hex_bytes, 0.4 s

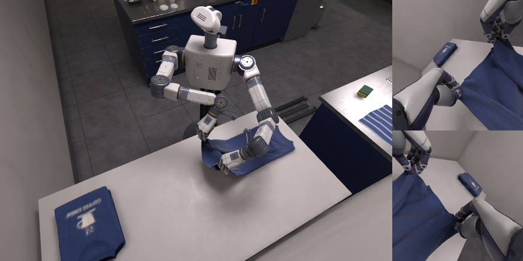R 52 966 651, -6 100 -6, -69 -8 -72, 0, tips 13 47 121, 20 58 126, 4 57 125, -13 50 122, -28 52 109. L 148 966 479, -9 100 -1, 99 9 14, 0, tips 18 -51 120, 19 -58 126, 4 -51 123, -13 -50 122, -28 -52 109. Base. Camera 1183, 0 81 59, 100 0 0

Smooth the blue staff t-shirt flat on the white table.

7C888B89E829800800FFF8008008008008008008008008008008008008008008007B077D89A7CD80A7FFFFF800800800800800800800800800800800800800800800800800800
